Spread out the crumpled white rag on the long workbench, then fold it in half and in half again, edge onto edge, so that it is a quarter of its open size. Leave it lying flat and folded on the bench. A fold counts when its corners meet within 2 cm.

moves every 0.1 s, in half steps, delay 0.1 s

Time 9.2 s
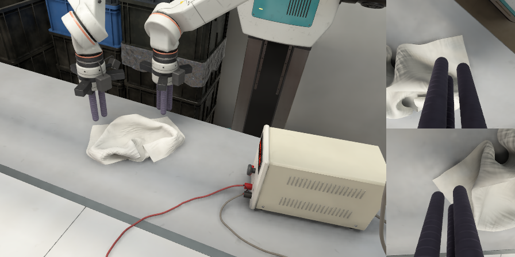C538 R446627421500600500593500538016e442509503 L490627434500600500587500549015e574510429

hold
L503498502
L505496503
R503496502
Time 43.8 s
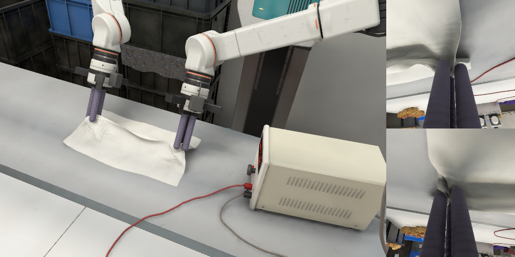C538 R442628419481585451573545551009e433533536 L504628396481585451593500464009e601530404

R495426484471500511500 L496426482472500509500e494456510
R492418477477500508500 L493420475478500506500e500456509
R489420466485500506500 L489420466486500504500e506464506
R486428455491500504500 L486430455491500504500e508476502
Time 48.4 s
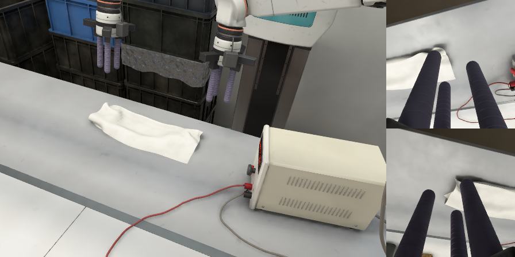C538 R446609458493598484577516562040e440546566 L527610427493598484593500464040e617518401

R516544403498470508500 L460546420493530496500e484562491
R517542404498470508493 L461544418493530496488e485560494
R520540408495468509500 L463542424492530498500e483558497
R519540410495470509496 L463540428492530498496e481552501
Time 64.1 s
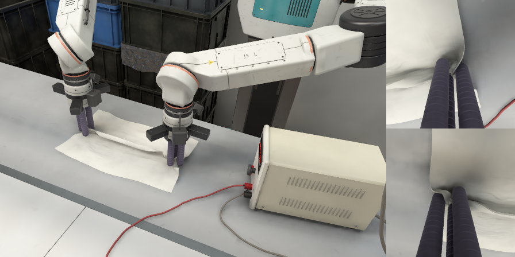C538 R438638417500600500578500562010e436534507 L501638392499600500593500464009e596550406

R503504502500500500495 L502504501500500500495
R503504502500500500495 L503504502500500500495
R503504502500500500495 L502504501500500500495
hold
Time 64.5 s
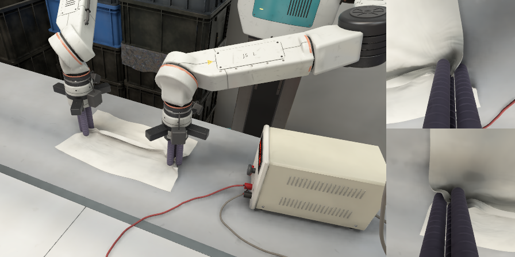C538 R438638417500600500578500562009e436534507 L501638392499600500593501464009e596550406

hold
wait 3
R502500501487500506500 L503500499486500504500e509500496
R503496499473500510500 L503496499472500509500
R503492499466500511500e487514564 L502492501465500513500
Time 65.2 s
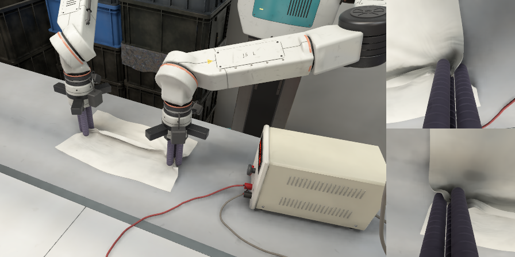C538 R438638417498600497578504562009e435534509 L501638392498600496593500463009e597549406

R502488497465500513500e489520565 L500488500465500513500
R499482490465500513500 L499480493468500512500
R496474482465500513500 L497474485468500512500
R493466471465500513500 L492466473468500512500e498484499
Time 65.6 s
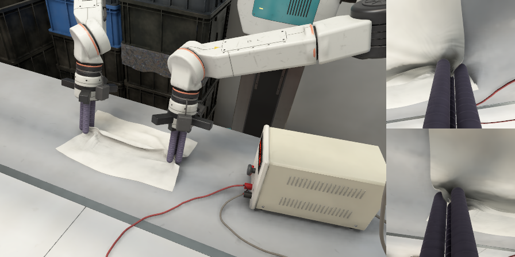C538 R438636415489595472577526559009e433537523 L500636391489595471593500464009e600542404

R489456459465500513500 L485456462467500514500
R483446449468500512500 L482448451467500514500
R481438444468500512500 L480440445468500512500e491480504
R482434446472500509500 L483436449472500509500e494484503
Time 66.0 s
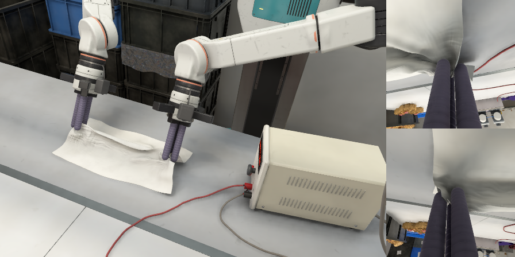C538 R435627407480584449573547550009e433538530 L497627383480584449593500464009e600536404

R486434455477500508500 L486434455477500508500
R489432466484500507500 L489430466485500506500
R493432480491500504500 L494432478491500504500
R500450500495500502500 L503452499495500502500e506480501
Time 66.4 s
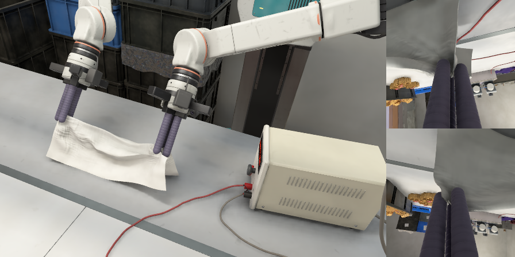C538 R431613396476573436570559541009e433537530 L493613373476573436593499464009e600530404

R510474519 L510476519497500501500e504492500
R519502540 L516502541e500500500
R522518558 L523518557e500500500
R526528568 L527528566e495504502
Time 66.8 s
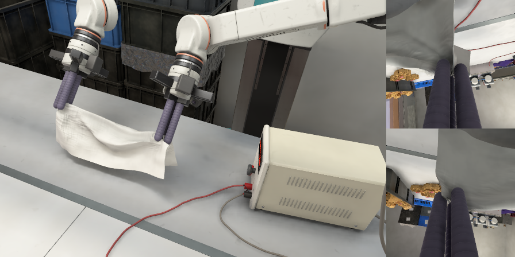C538 R432607400475571434569561539009e433537536 L494607377475571434593499464009e602527404

R527532570 L527532570e492508502
R527536570 L529536571e489512503
R528538569 L528538569
R527542566 L527542566
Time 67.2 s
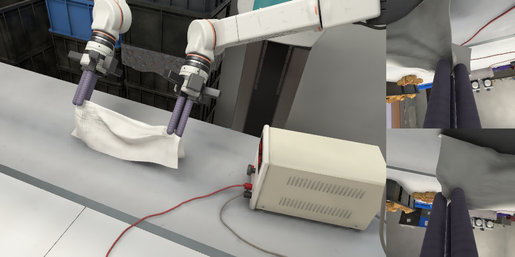C538 R438614415475571434569561539009e435542550 L500614391475571434593499464009e601527404

R525544565 L525546565e477520508
R524548564503500499500 L526548563503500499500e484528505
R525548562 L526550563e480528507
R524544559505500498500 L526544560505500498500e479522509
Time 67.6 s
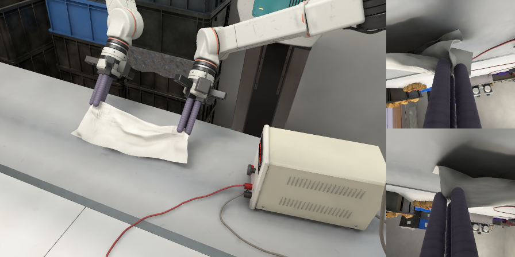C538 R443625429475571435569560539009e438545561 L506625406475571434593499464009e597531406

R523538561509500496500 L524538559509500496500e482520508
R521528560514500496500 L524528559513500494500e491518504
R520516555515500494500e513500526 L523516552515500494500
R515506531509500496500 L515506531511500497500
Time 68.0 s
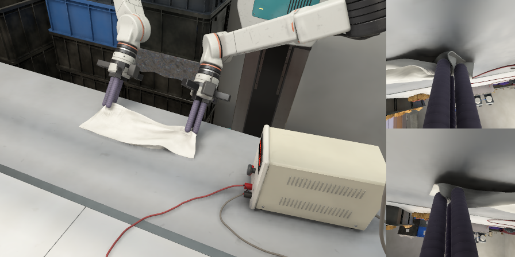C538 R448633443477576439571556543009e442547569 L511633419477576439593499463009e594535407

L506500510
hold
R500498500
hold
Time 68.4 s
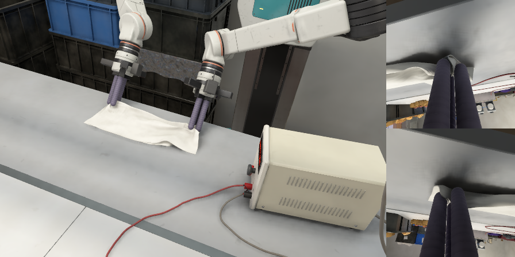C538 R449635446478579442572553545009e443546571 L513634423478579443593499463009e594535407

hold
hold
hold
R501494503500500500510 L504496500500500500510
R499492506500500500518 L508494502500500500518
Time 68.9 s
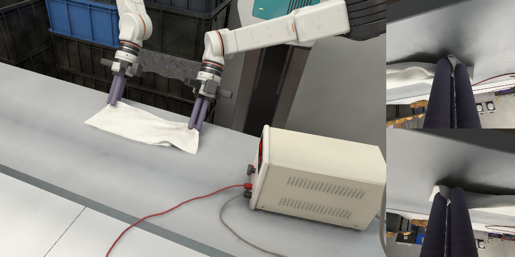C538 R449634446478579442572553545009e443546572 L513634423478579443593499463009e594535407

R501490507 L509492505
R501490507500500500528 L509490505500500500531
R499492506 L507490504
R500488509502500501500 L509488505
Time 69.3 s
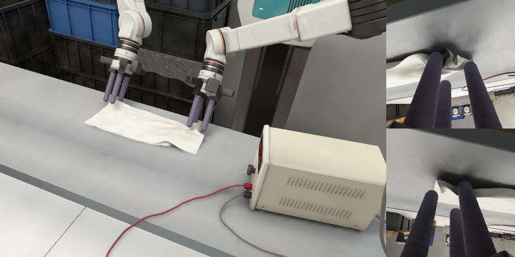C538 R449633448478579442572553545040e444546574 L514633423478579443593499463040e595534407

R503468527508500498500 L519468520508500498500
R503448543516500495500 L527448534516500495500e526470491
R502444545523500492500 L531444534520500493500e537470487
R496450535524500490500e502488504 L530450524524500490500e543476485
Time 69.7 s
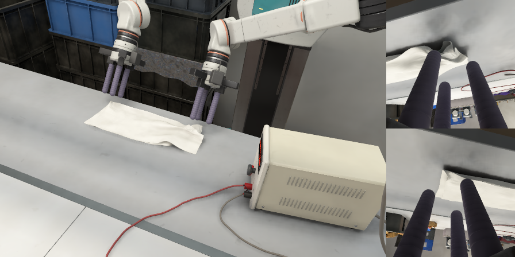C538 R448627453480583447573549548041e448546580 L517627427479583448593500463040e598529405

R490456526527500490500 L528458511527500490500e548482484
R484460523528500491500 L528460504527500488500e551488483
R484460521528500491500 L529460505529500489500e553492484
R485460522528500491500 L530462508528498491500e549492486
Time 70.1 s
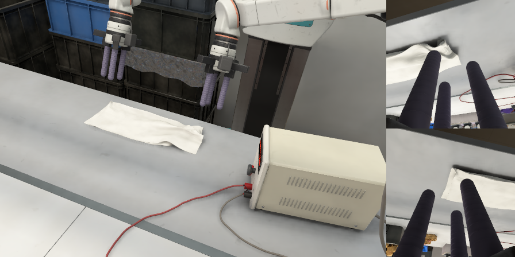C538 R446617460486592464576533556041e447543580 L523617430486592464593499463040e609524402

R491472516520500493500 L520474505517500494500e526494494
R497488505 L508488502506500497500e505502498
Le497502501
hold
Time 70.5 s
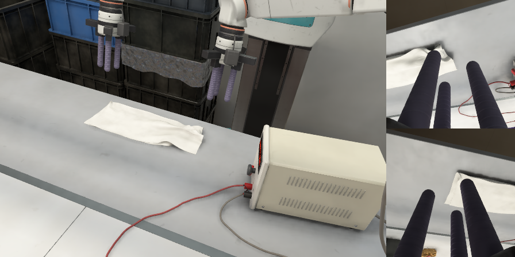C538 R444611463491597477577521560041e445542575 L527611431491597477593500463040e616523400

hold
hold
hold
L503500499
R503496499
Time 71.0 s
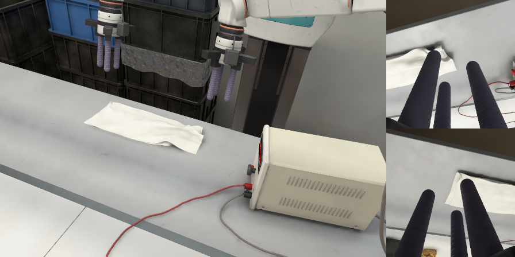C538 R444612463491597477577521560041e445543575 L527611431491597477593500463040e616523400

L504498500
hold
hold
R500510479500488504496 L465510494504488509496
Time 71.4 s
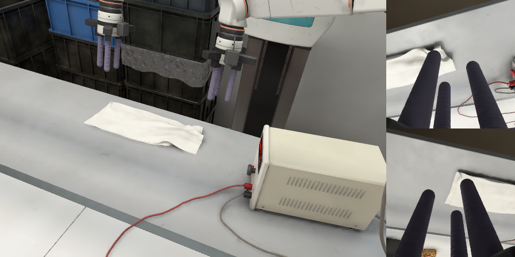C538 R444611462491597477577521560041e445542575 L528611431491597477593500463040e616523400

R499524458498478508492 L427524486507478520492e476546498
R497530448498474508500 L415530484511474522500e470560499
R499528449497474510496 L415528484512474523496e474554501
R500524452497474510500 L416526487511474525500e472552505
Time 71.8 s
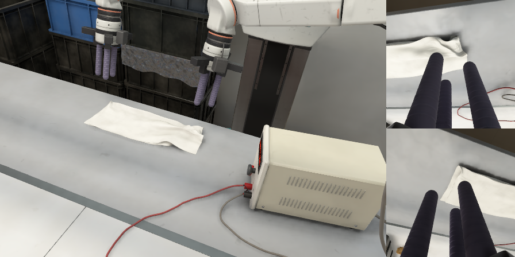C538 R443616455491596475567524570033e441542568 L515616429484597481597511477032e611530400

R502524453497472510496 L417526488513474526496e471554507
R500526452497472510500e491500472 L416526487514474524500e471554511
R498526451496474511496 L415526484514474524496e467554514
R498524451498476512500 L414524486515474522500e465554517
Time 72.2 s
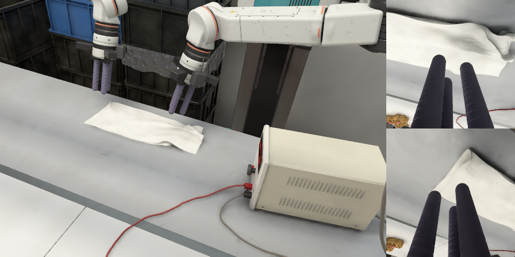C538 R443622443489595471549530582025e437542557 L496622425472595486596528498024e605541402

R501524454499476511500 L421522485515476522500e470552517
R501514473499484506500 L454514492510484515500
L487502499
R503494502
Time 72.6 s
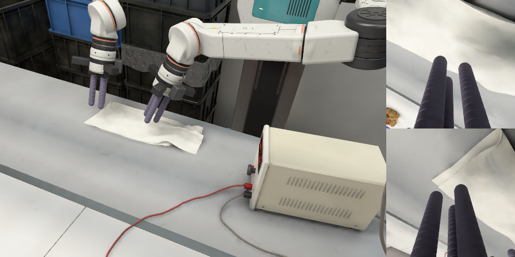C538 R442628434488594469533533588021e435542548 L480628422462592490590539517020e599550405

hold
hold
hold
L500498500
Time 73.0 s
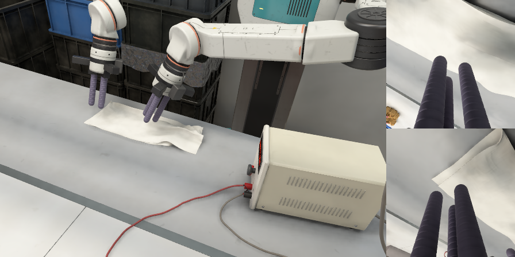C538 R442627434488594468533534588021e435542548 L480627422461591490590540518020e599550405

R501498503
hold
R502498501
hold
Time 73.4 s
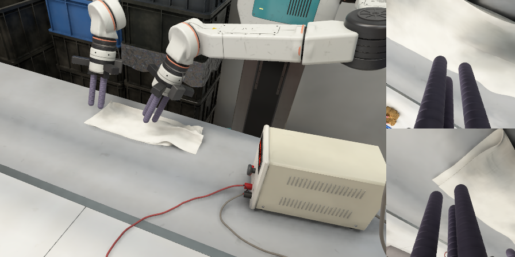C538 R442628434488594468533534588021e435542548 L480627422461591490590541518020e599550405

hold
R502510501 L502510501
R502522501 L502522501
R502526501 L502528501
R502526501 L502526501
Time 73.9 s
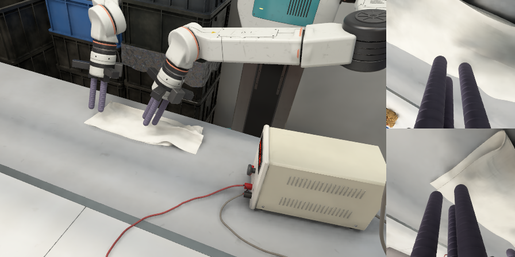C538 R442631434488594468533534588021e435543547 L480631422461591490590540518020e598551405

R503526502 L503526502e497524505
R504524498498498499500 L504524505e500526504
R507512476498486499500 L511512509502496504500
R510504455500472500500 L518502513503492506500
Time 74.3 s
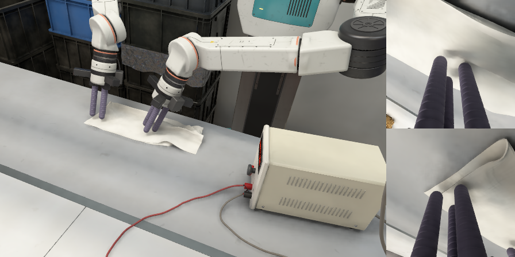C538 R442636433489594468531534589020e434543546 L480636423460591490589541518020e598555406

R515504444500466500500 L522502517504490505500
R523504447500466500500 L527502522504490505500
R532504452499466502500 L528502527506490506500
R541504456499466502500e500510452 L529502530506490506500e522514494
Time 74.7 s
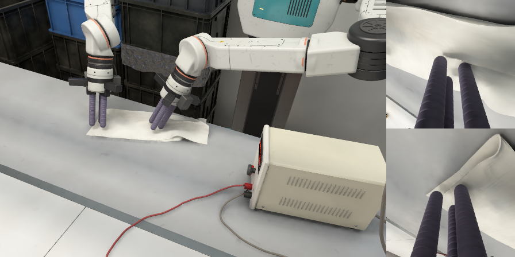C538 R445636422497594466509534594020e433543536 L485636427457590490586544526019e602555404

R548504460500466500500 L529502530506492506500
R554504462498466499500 L529502530504492505500
R557504464498468499500 L527502529504492505500
R561504470500470500500 L525504528507492504500
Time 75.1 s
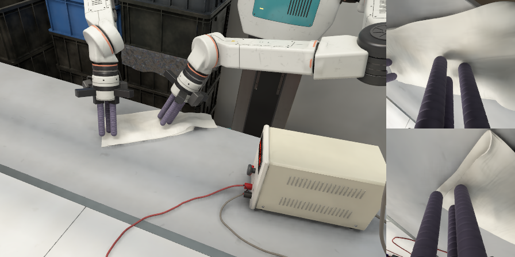C538 R455636412505594466484534593020e433544526 L490636433454588490582547533019e608557402

R561504473500472500500 L523504524507492504500e519526499
R563504474498472499500 L522502522504492505500e523548504
R564504476499472497500 L520502521504492505500e531574511
R563504478501474498500 L520504518505494503500e537594521
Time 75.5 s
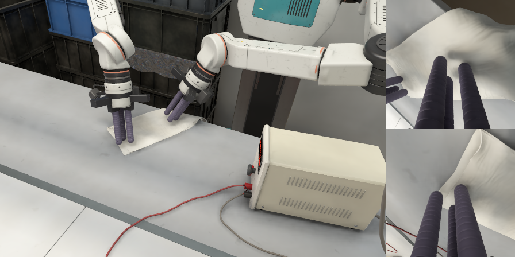C538 R468636406512594468465534587020e434545517 L495636438451587490578548540020e612562402

R563504478500476500500 L518504513505494503500e535592527
R564504481500476500500 L517502507502492504500e531578527
R562504484500476500500 L515502506502494504500e526562524
R560504483500478500500 L514504503502494504500e524552523
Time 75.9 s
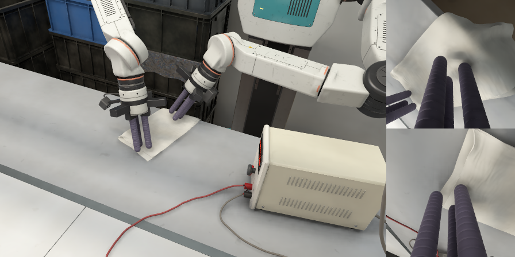C538 R481636401517594471449534579020e435545508 L498636440449586491575549545019e620580406

R557504484499480497500 L515504502503494502500e522544522
R555504485499480497500 L512502502503494502500e519538520
R534504492 L508502502e512524511
R514504499500496500500
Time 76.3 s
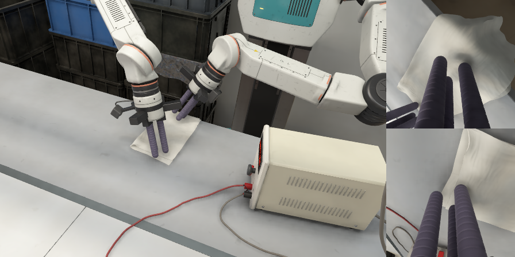C538 R492636397522594474439534571020e438546500 L500636440448585491572549549019e625590411

L503504499500500500500
hold
hold
hold
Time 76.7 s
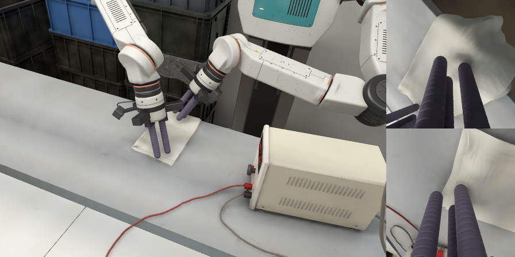C538 R492636397522594474438534571020e438546499 L500636440448585491572549550019e625591411

hold
hold
R494504485 L508482498e503504502
R485504469 L514464496e507508504
R482504462 L517456494e510506503
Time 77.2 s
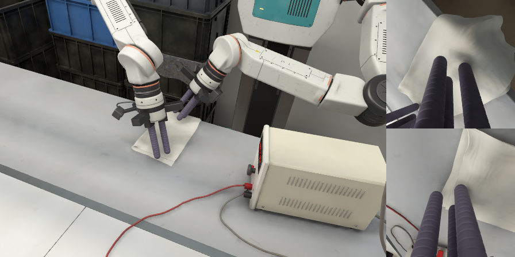C538 R492636396522594474438534571020e439546498 L501634440448585491572549550020e626591411

R481504460 L522458494e511504501
R478504458 L527464492499502497500e514498496
R478504458499500502500 L534472489498502495500e518490492
R477504455 L541478484498502492500e526484487
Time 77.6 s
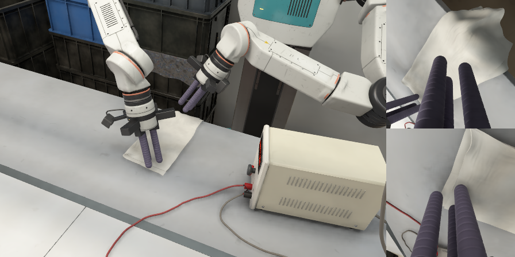C538 R487636387522594474438534571020e441547492 L506626438448585492572549549020e629592411

R478504453496500502500 L547480483498504492500e529480485
R476504452 L549482482498504492500e534478485
R476504452 L549484482499504493500e536478486
R476504452498500503500 L549486482498504492500e536478486
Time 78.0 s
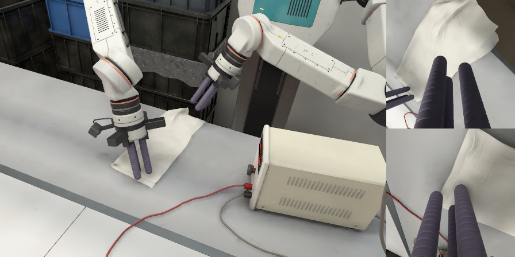C538 R482636377521594473438534570020e444548485 L515621435453588491576545546020e635588408

R478504453 L549486482499504490500e536476486
R476504452496502502500 L551484483500504491500e533476491
R478504458 L547486483499504493500e532478493
R487504474 L528492491498502495500e519486495
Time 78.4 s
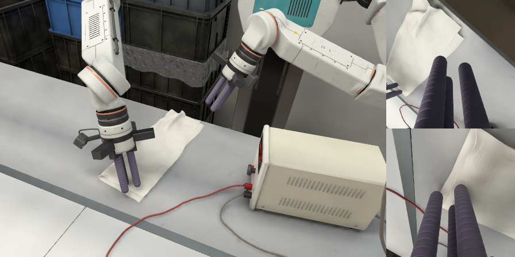C538 R476636366520594472437534570020e449550478 L526618430458590492580541544020e643583405

R496504491499500502500
L501498503
hold
hold
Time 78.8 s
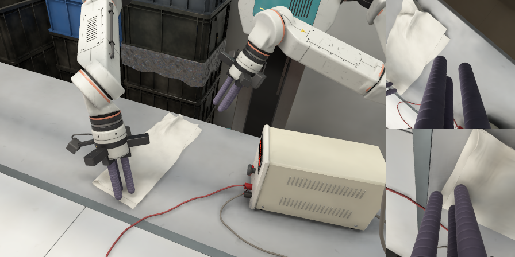C538 R474636362519594471437534570020e451551475 L529617429460591492581539543020e646581405

hold
R502494501 L473518503
R504482500 L444536505502498501500e448526510
R509476496 L437540506e444532514
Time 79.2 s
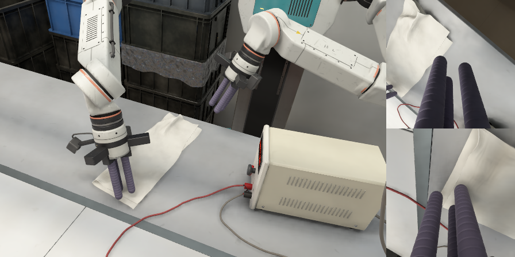C538 R475636362519594471437534570021e451550475 L525620429460591492581539543020e643581405

R515476494 L445536508e450526515
R523484492 L457534508e462522515
R530492487 L468532505499498502500e471522515
R536500481 L477532503
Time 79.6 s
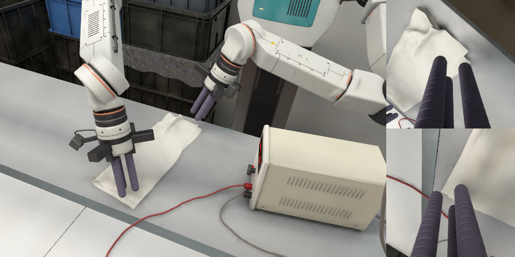C538 R478632360519594471437534570021e451548474 L514628430461592492581539544020e632587408

R538504482 L486528504
R525502489 L495516502
hold
hold
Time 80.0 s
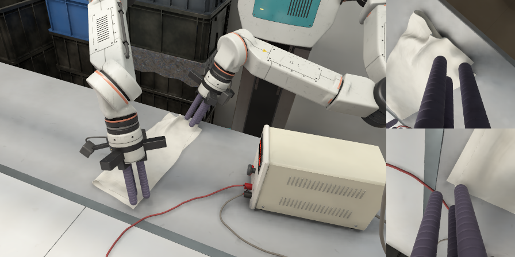C538 R484633357519594471437534570021e455549470 L511634431460591492581539544020e629590410

hold
hold
hold
R503498502
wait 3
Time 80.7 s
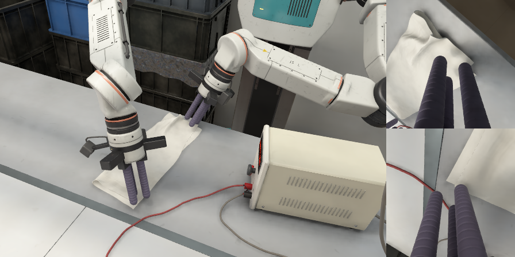C538 R484633357519594471437534570021e455549470 L511634431460591492581539544020e629590410

L501510503
L502520501
L510514499e510512506
L517504494e517508503
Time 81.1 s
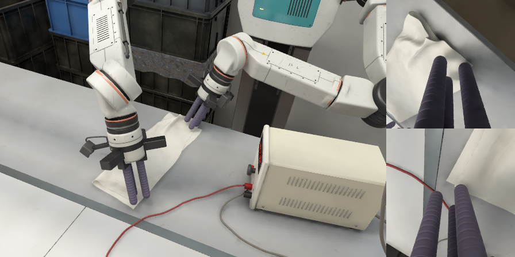C538 R484633357519594471437534570021e455549470 L511636431460591492581539544020e630591410

L518502492e520504502
L518502489
L516502488
L515502490
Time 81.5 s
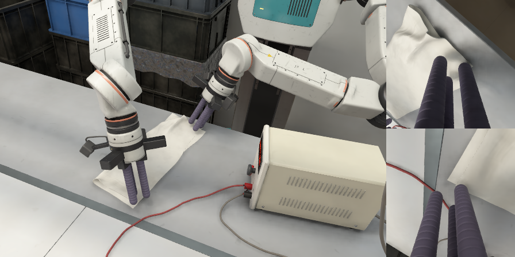C538 R484633357519594471437534570021e455548470 L514636429460591492581539544020e633591411

L509502492
hold
hold
hold
R502498504e503512499 L506490494
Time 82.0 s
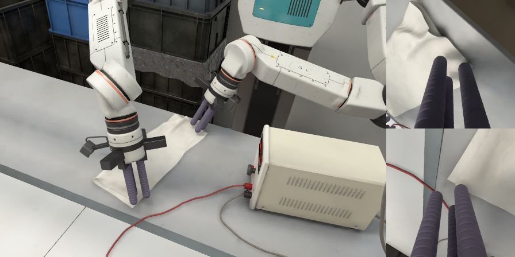C538 R484633357519594471437534570021e455549470 L515636428460591492581539544020e635591410

R502502504 L510480487
R501506503 L511484481
R501506503 L511498476e513500498
R502510501 L510512483e511510504
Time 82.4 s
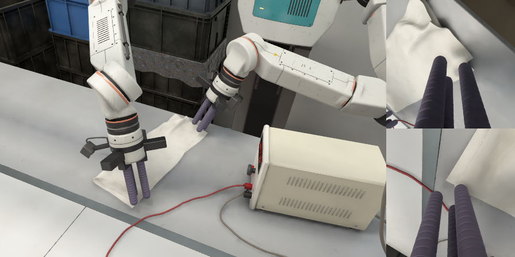C538 R484634357519594471437534570021e455550470 L516634425460591492581539544020e637589409

R502514501 L507518492e508512507
R502508501 L501512498
hold
R499502497 L502504501
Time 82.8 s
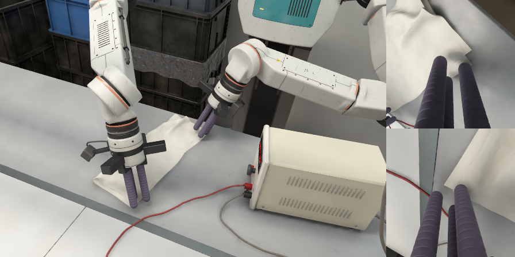C538 R484636357519594471437534570021e455551470 L517636422460591492581539544020e639590410

R497502494
R496502491
R494502490
hold
